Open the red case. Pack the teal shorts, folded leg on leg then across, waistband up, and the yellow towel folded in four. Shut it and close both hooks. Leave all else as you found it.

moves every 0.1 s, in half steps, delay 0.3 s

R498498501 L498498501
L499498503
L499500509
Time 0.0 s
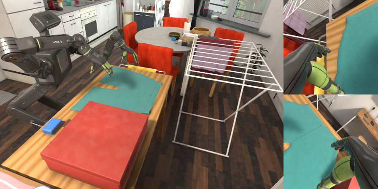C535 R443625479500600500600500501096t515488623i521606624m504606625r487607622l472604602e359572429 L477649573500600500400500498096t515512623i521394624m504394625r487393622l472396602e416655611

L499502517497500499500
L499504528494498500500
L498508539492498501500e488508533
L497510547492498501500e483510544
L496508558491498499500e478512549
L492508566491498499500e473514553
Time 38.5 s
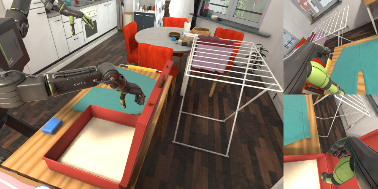C535 R491624403500600500581500559052t515513624i521580625m504581625r487581622l472583609e406571353 L414572509525597504405525484096t515512623i521394624m504394625r487393622l472396602e326516559

L495494525497496499500e489506510
L495492537497494499500e480510515
L493490549497492499500e473518519
L492492558496490499500e466530524
L490494564494490500500e461538530
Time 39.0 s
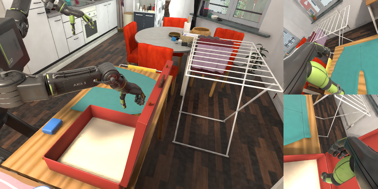C535 R492624403500600500581500559052t515513624i521580625m504581625r487581622l472583609e406571353 L414572511525597504405526483096t515512623i521394624m504394625r487393622l472396602e325516560

L486500568492492501500e459544530
L483506571490492501500e458552533
L483514569488494502500e461564534
L484524560486498502500e466572532
L485534549484502503500e475582532
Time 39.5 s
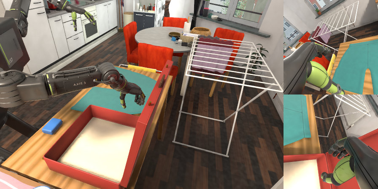C535 R491624403500600500581500559052t515513624i521580625m504581625r487581622l472583609e406571353 L412571527525597501407525474096t515512623i521394624m504394625r487393622l472396602e315525567

L488542535484508503500e484586528
L495548518483514506500e498588526
L504554499483520506500e514598525
L511558477484526503500e530598520
L517558455484534501500e542596512
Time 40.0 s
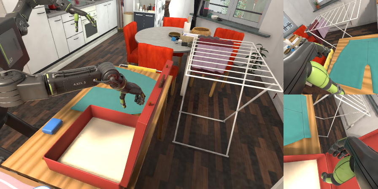C535 R491624403500600500581500559052t515513624i521580625m504581625r487581622l472583609e406571353 L408577540524596488406519471096t515512623i521394624m504394625r487393622l472396602e306547576

L520554432485540501500e559594508
L524548414491546499500e574586501
L527536396495550497500e589568494
L523532385499554496500e598556485
L519524378502556493500e599540480
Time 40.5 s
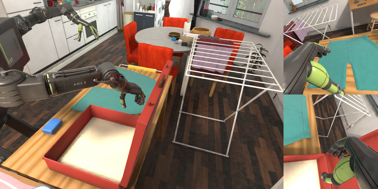C535 R492624403500600500581500559052t515513624i521580625m504581625r487581622l472583609e406571353 L412594533513593466401513496096t515512623i521394624m504394625r487393622l472396602e315572580

L512522376506556492500e603526473
L504516379510556491500e604512466
L496512386513556489500e598496464
L491512396515552487500e590488460
L486512406517550488500e585478457
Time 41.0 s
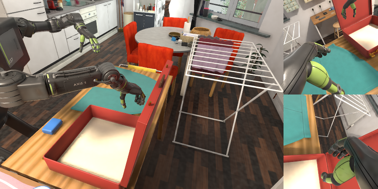C535 R492624403500600500581501559052t515513624i521580625m504581625r487581622l472583609e406571353 L418602502499593464412516545096t515512623i521394624m504394625r487393622l472396602e341585576

L483512417517546488500e575470459
L481512430519542487500e565468460
L481512443518536490500e556466460
L483512455516532491500e544472467
L487510466514526491500e536474469
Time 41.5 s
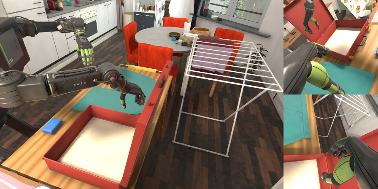C535 R492624403500600500581500559052t515513624i521580625m504581625r487581622l472583609e406570353 L416606476494598480445513583096t515512623i521394624m504394625r487393622l472396602e365581566

L488508477513520494500e530474471
L491508484509516497500e522482478
L492502490507510496500e511488490
L495502497503504497500e506492494
Le501498497
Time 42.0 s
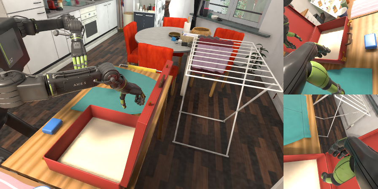C535 R492624403500600500581500559052t515513624i521580625m504581625r487581622l472583609e406571353 L413610465498600496470503595096t515512623i521394624m504394625r487393622l472396602e376573557

hold
hold
hold
hold
hold
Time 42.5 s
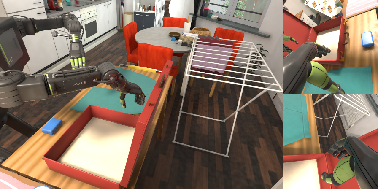C535 R492623403500600500581500559052t515513624i521580625m504581625r487581622l472583609e406570353 L412611464500600500476500597096t515512623i521394624m504394625r487393622l472396602e378571556

L494496500
hold
hold
hold
B502503503
B508512511
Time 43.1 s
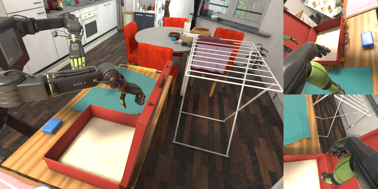C535 R492624403500600500581500559052t515513624i521580625m504581625r487581622l472583609e406570353 L412611463500600500476500597096t515512623i521394624m504394625r487393622l472396602e378571556

B515526523
B522538534
B525544540
B525543539
B521537533
